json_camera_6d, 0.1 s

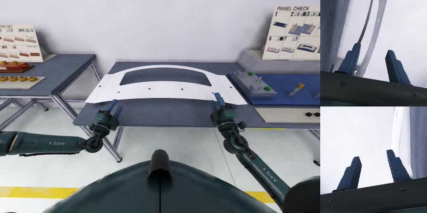R 258 -35 507, -8 -84 54, -3 55 84, 46. L -222 -7 555, 25 -79 57, -21 -62 -76, 46. Base. Head 0 46. Camera 493, 0 -70 -72
{"right": {"position": [0.258, -0.035, 0.507], "rotation": [0.996, -0.056, 0.067, -0.026, 0.546, 0.837], "gripper": 0.046}, "left": {"position": [-0.222, -0.007, 0.555], "rotation": [-0.946, -0.072, 0.315, -0.207, -0.615, -0.761], "gripper": 0.046}, "base": [0.000, 0.000, 0.000], "head": [0.000, 0.798]}

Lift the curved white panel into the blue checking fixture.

{"right": {"position": [0.264, -0.004, 0.534], "rotation": [0.989, 0.039, 0.146, -0.139, 0.605, 0.784], "gripper": 0.046}, "left": {"position": [-0.222, -0.007, 0.555], "rotation": [-0.946, -0.071, 0.315, -0.207, -0.615, -0.761], "gripper": 0.046}, "base": [0.000, 0.000, 0.000], "head": [0.000, 0.798]}
